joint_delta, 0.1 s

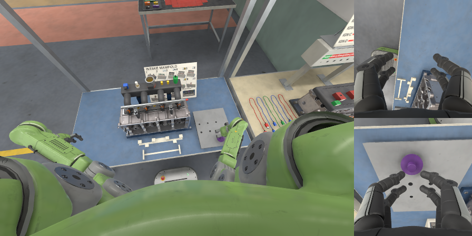R joints 38 -18 25 76 160 90 24, 360 -381 54, 17 1 -99, 0 100 1, 31, tips 19 -24 147, 18 23 146, -18 23 146, -18 -23 147. L joints 52 -10 50 68 127 139 -94, 335 517 237, 0 -1 -100, 98 18 0, 84, tips 18 50 146, 18 -50 147, -18 -50 147, -18 50 147. Torso joints 833. Base. Camera 94 -9 939, 45 -6 -89, -14 -99 0

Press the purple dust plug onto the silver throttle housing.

R502503497496500492501500t500500499i500500500m500501500r500500499 L500500500500500500500501t500500500i500500500m500500500r500500500 B500500500
